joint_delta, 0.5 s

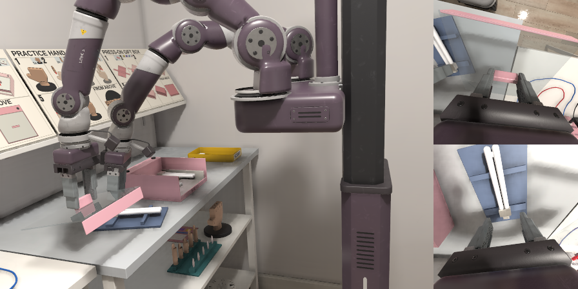R joints -39 74 3 62 -8 30 26, 502 154 88, 18 6 -98, -33 94 0, 60. L joints 22 43 22 92 3 20 -25, 450 343 143, 6 0 -100, 0 100 0, 49. Torso joints 808. Base. Camera -149 983 425, 37 -90 -22, -93 -36 -8

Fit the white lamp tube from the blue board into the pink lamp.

R502519500485499497502500 L500500500500499501501490 B500500500
